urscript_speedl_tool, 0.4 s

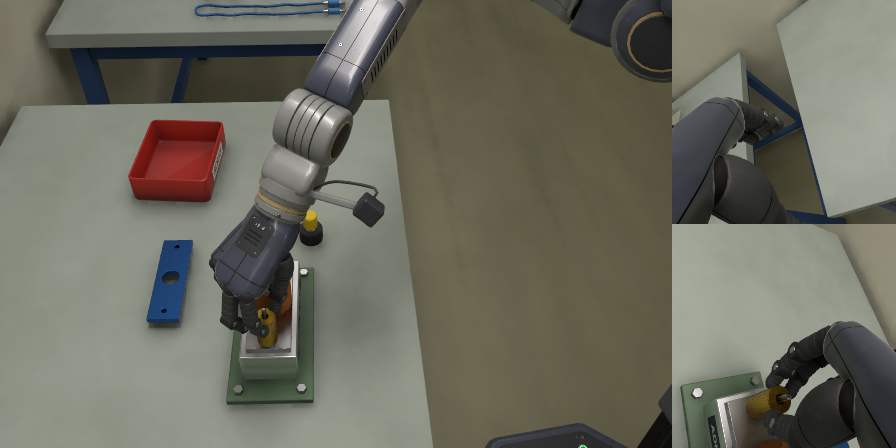R -90 642 478, 0 100 1, -65 1 -76, 15, tips 14 30 124, 26 60 125, 6 60 124, -10 42 56, -22 42 51. L 115 484 77, 0 100 0, 98 0 18, 96, tips 15 12 123, 21 -106 124, 4 -106 125, -13 -107 122, -28 -104 102. Base. Camera 760, -1 71 70, 100 1 0

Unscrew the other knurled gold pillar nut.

speedl(in_tool([0.001, 0.003, -0.002, -0.01, 0.01, -1.12]), a=5) # right
rq_move(253) # right
set_thumb([0.000, 0.000, 0.000]) # right
set_index([0.000, 0.000, 0.000]) # right
set_middle([0.000, -0.003, 0.000]) # right
set_ring([0.000, 0.000, 0.000]) # right
set_little([0.000, 0.000, 0.000]) # right
speedl(in_tool([0.001, 0.001, 0.000, 0.00, 0.00, 0.00]), a=5) # left
rq_move(0) # left
set_thumb([0.000, 0.000, 0.000]) # left
set_index([0.000, 0.000, 0.000]) # left
set_middle([0.000, 0.000, 0.000]) # left
set_ring([0.000, 0.000, 0.000]) # left
set_little([0.000, 0.000, 0.000]) # left
set_base([0.000, 0.000, 0.000])
